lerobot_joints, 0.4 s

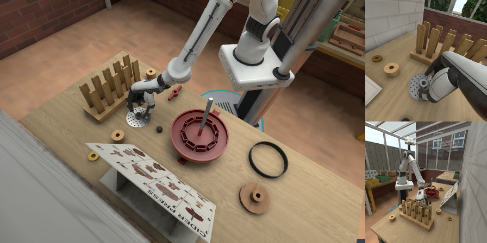R joints -27 32 114 -102 29 154, 673 233 40, 26 31 -91, 77 -64 0, 32, tips 21 29 176, 21 103 178, 9 62 105, -14 57 94, -30 55 85. Torso joints 480. Base. Camera 635 768 783, -17 -51 -84, -98 20 8
{"j1.pos": -27.3, "j2.pos": 32.2, "j3.pos": 113.7, "j4.pos": -102.0, "j5.pos": 29.4, "j6.pos": 154.4, "grip.pos": 23, "thumb_x.pos": 21.4, "thumb_y.pos": 29.4, "thumb_z.pos": 176.2, "index_x.pos": 21.3, "index_y.pos": 103.3, "index_z.pos": 178.3, "middle_x.pos": 8.8, "middle_y.pos": 61.6, "middle_z.pos": 105.4, "ring_x.pos": -14.1, "ring_y.pos": 56.9, "ring_z.pos": 93.6, "little_x.pos": -30.4, "little_y.pos": 55.4, "little_z.pos": 84.6, "t1.pos": 480.0, "forward.pos": 0.0, "left.pos": 0.0, "turn_left.pos": 0.0}

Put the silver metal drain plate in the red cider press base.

{"j1.pos": -27.5, "j2.pos": 33.8, "j3.pos": 113.3, "j4.pos": -104.1, "j5.pos": 30.0, "j6.pos": 157.0, "grip.pos": 15, "thumb_x.pos": 21.5, "thumb_y.pos": 37.3, "thumb_z.pos": 177.0, "index_x.pos": 21.5, "index_y.pos": 94.7, "index_z.pos": 178.4, "middle_x.pos": 8.7, "middle_y.pos": 62.0, "middle_z.pos": 105.8, "ring_x.pos": -14.1, "ring_y.pos": 57.0, "ring_z.pos": 93.6, "little_x.pos": -29.6, "little_y.pos": 55.4, "little_z.pos": 84.9, "t1.pos": 480.0, "forward.pos": 0.0, "left.pos": 0.0, "turn_left.pos": 0.0}
